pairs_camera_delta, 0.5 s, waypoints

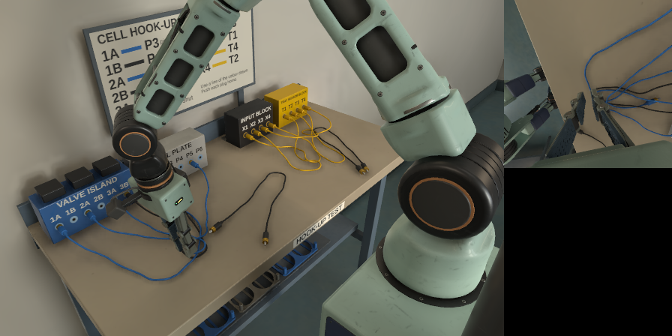R -136 153 774, 16 74 65, -76 -33 56, 16. Base. Camera 620, -4 -83 -55

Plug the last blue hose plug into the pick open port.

position x=-6 y=+42 z=+26 rotation rx=-0.6 ry=-3.3 rz=-2.1 | base forward=+0 left=+0 turn_left=+0.0
